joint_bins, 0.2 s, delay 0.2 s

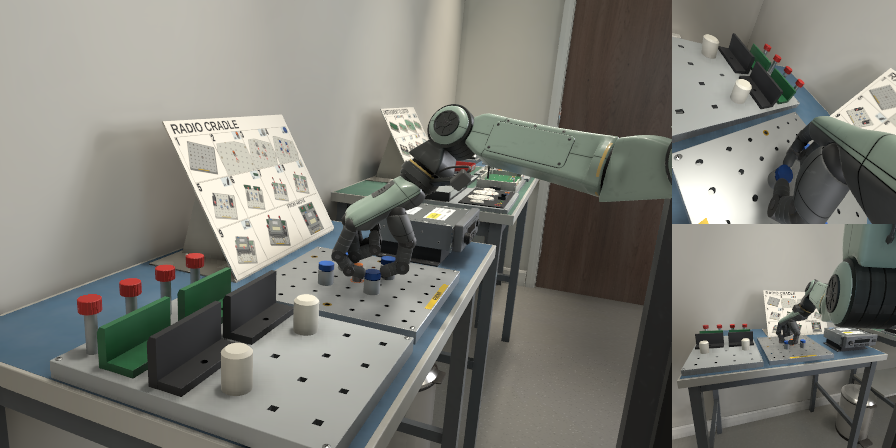R joints 68 -9 106 25 -71 -46, 310 -324 863, -3 1 -100, 90 -43 -3, 10, tips 23 35 129, 24 75 130, 8 54 75, -13 51 68. Torso joints 789. Base. Camera 737 384 1157, -44 -87 -24, -90 44 5

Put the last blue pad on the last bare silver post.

128 128 128 128 128 128 26 128 126 128 128 130 128 128 128 128 128 128 128 128 128 128 128
